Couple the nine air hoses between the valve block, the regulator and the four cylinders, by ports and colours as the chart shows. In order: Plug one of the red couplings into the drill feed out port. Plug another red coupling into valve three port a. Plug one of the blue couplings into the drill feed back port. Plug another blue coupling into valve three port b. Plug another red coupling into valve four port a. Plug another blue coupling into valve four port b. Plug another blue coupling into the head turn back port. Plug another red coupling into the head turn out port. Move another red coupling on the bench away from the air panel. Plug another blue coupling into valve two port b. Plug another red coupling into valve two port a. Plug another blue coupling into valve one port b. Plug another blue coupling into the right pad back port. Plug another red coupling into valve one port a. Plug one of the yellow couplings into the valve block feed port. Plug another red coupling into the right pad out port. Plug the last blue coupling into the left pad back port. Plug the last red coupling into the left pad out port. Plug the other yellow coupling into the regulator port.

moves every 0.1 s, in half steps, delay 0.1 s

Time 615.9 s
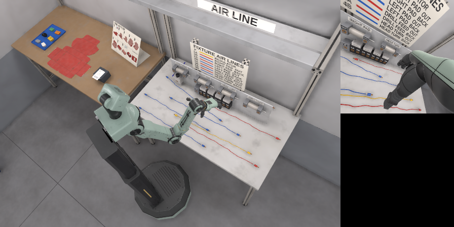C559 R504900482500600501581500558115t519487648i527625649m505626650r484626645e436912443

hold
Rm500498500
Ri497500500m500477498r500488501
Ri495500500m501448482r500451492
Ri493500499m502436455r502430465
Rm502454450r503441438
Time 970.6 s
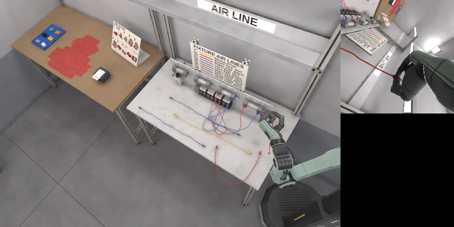C559 R582792410553493584416499554000t524541629i525566631m508555576r487552567e597874349

hold
hold
hold
hold
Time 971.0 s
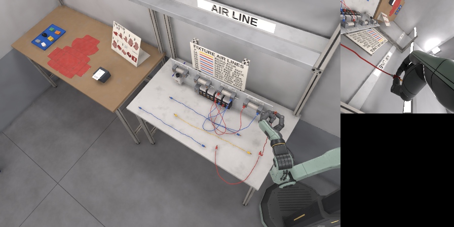C559 R582792410553493584416499554000t524541629i525566631m508555576r487552567e597874349

hold
hold
hold
hold
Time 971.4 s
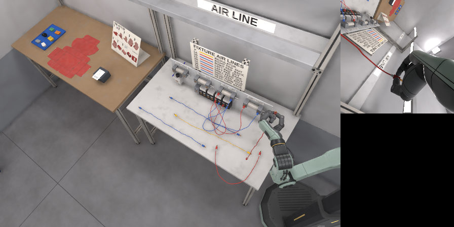C559 R582792410553493584416499554000t524541629i525566631m508555576r487552567e597874349

hold
hold
hold
hold
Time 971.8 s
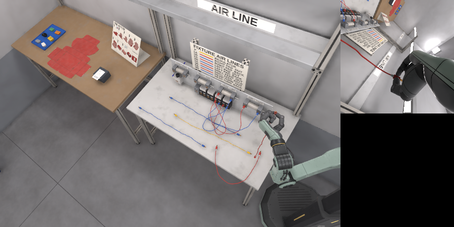C559 R582792410553493584416499554000t524541629i525566631m508555576r487552567e597874349

hold
hold
hold
hold
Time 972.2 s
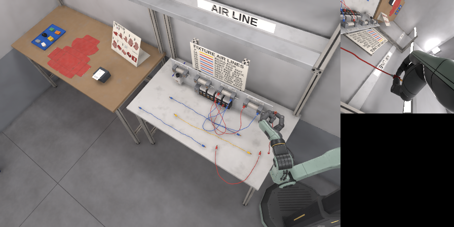C559 R582792410553493584416499554000t524541629i525566631m508555576r487552567e597874349

hold
B496500494
B491500485
B486500474
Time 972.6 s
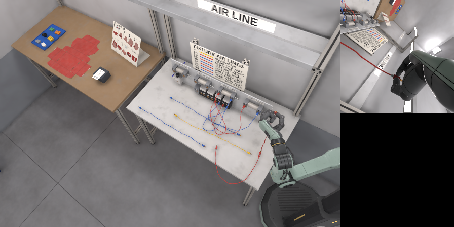C559 R583792411555494583417500555000t524541629i525566631m508555576r487552567e597874349

R501498496 B480501465
B475501458
B472501453
R502500498 B469502446
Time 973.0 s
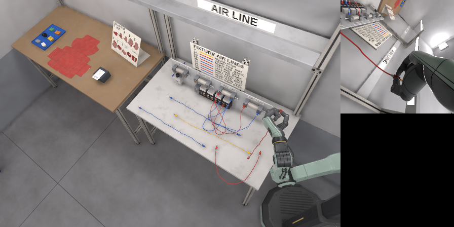C559 R591792412565493576424499565000t524541629i525566631m508555576r487552567e597874349

B466502440
B465502439
R500500500 B464502438
B463502437
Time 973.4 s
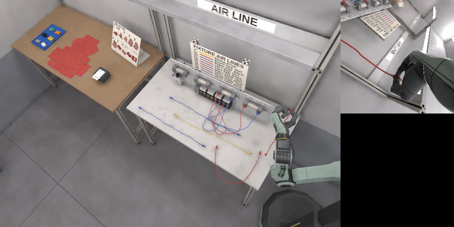C559 R604792412578493562438499578000t524541629i525566631m508555576r487552567e598874350

B464502439
B466502441
B469502446
R500500502 B472502452
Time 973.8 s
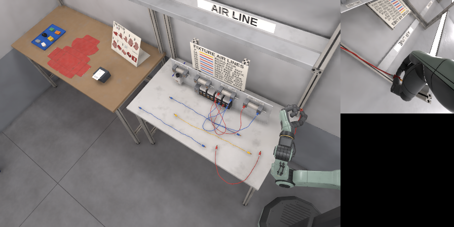C559 R616792410588493546453499588000t524541629i525566631m508555576r487552567e598874350

B476501460
B481501469
B486501476
R500500502 B491501484
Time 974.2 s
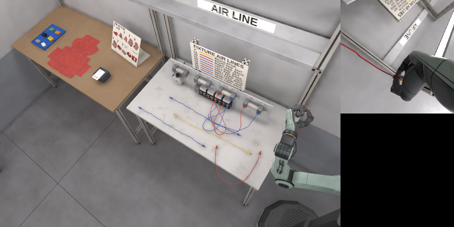C559 R622792407593493537463499593000t524541629i525566631m508555576r487552567e599874349

R500500502
B498500497
B496501493
B493501488
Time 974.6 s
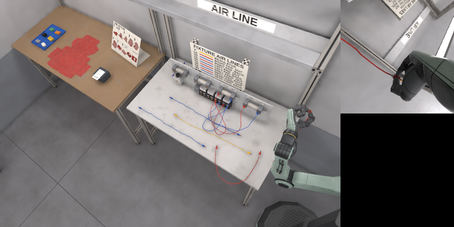C559 R624792407593493535465500594000t524541629i525566631m508555576r487552567e598874349

B489501485
B486501481
B483501477
B480501473
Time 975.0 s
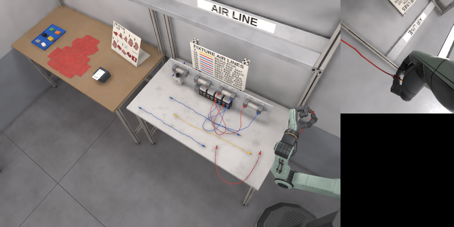C559 R627792405595493529471499596000t524541629i525566631m508555576r487552567e598874349

B477501470
Rt499505498 B475501466
R500500498 B472501462
B469501458
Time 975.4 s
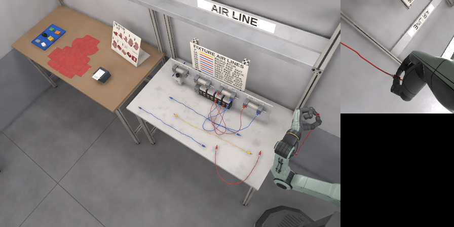C559 R632792400598493518482499598000t523541629i525566631m508555576r487552567e597874347

B467502454
B465502450
B463502449
R500498500 B461502445
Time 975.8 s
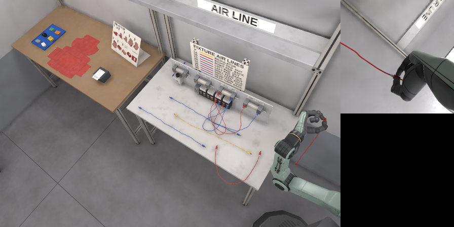C559 R638792392600493503497499600000t523541629i525566631m508555576r487552567e595874345

B459502442
R500500500 B457503439
B456503437
B455503437
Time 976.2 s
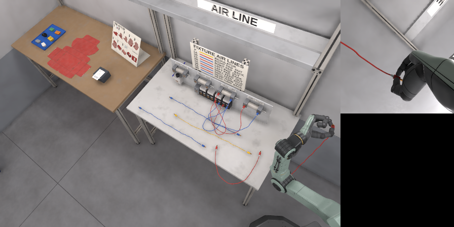C559 R644792381598493484516499599000t523541629i525566631m508555576r487552567e593874343

B454503436
B453503434
B452503432
B452504431
